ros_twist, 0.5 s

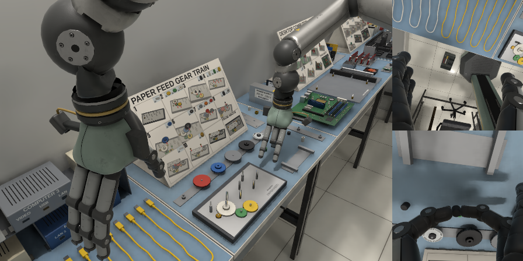R 409 -273 841, 0 3 -100, 3 100 3, 8, tips 0 -16 129, 23 86 141, 0 10 131, -23 91 139. L 474 340 1121, 0 0 -100, 0 -100 0, 126, tips 0 76 145, 23 -74 147, 0 -74 147, -23 -74 147. Base. Camera 233 533 1426, 44 -71 -55, -87 -49 -5

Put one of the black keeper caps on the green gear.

right_twist: {linear: {x: -0.005, y: 0.079, z: 0.078}, angular: {x: 0.00, y: 0.00, z: 0.15}}
right_gripper: {position: 0.000}
right_thumb: {thumb_x: 0.000, thumb_y: 0.000, thumb_z: 0.000}
right_index: {index_x: 0.000, index_y: 0.000, index_z: 0.000}
right_middle: {middle_x: 0.000, middle_y: 0.000, middle_z: 0.000}
right_ring: {ring_x: 0.000, ring_y: 0.000, ring_z: 0.000}
left_twist: {linear: {x: 0.000, y: 0.000, z: 0.000}, angular: {x: 0.00, y: 0.00, z: 0.00}}
left_gripper: {position: 0.126}
left_thumb: {thumb_x: 0.000, thumb_y: 0.000, thumb_z: 0.000}
left_index: {index_x: 0.000, index_y: 0.000, index_z: 0.000}
left_middle: {middle_x: 0.000, middle_y: 0.000, middle_z: 0.000}
left_ring: {ring_x: 0.000, ring_y: 0.000, ring_z: 0.000}
cmd_vel: {linear: {x: 0.000, y: 0.000}, angular: {z: 0.000}}
